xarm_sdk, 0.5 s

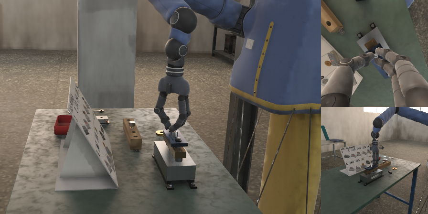R 620 185 155, 0 1 -100, -67 74 0, 0, tips 0 -12 176, 15 11 179, -15 10 177. Base. Camera 1184 1355 604, -39 -88 -29, -92 39 5
arm.set_servo_cartesian([620.4, 185.3, 154.9, 179.8, 0.5, -138.2])
arm.set_gripper_position(0)
arm.move_thumb(0.0, -11.7, 175.6)
arm.move_index(15.2, 11.4, 178.6)
arm.move_middle(-15.2, 9.5, 177.5)
base.move(0.0, 0.0, 0.0)

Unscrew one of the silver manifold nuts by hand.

arm.set_servo_cartesian([620.9, 186.6, 154.9, 180.2, 0.5, -79.9])
arm.set_gripper_position(3)
arm.move_thumb(0.0, -5.1, 172.8)
arm.move_index(15.2, 3.3, 175.3)
arm.move_middle(-15.2, 4.2, 175.3)
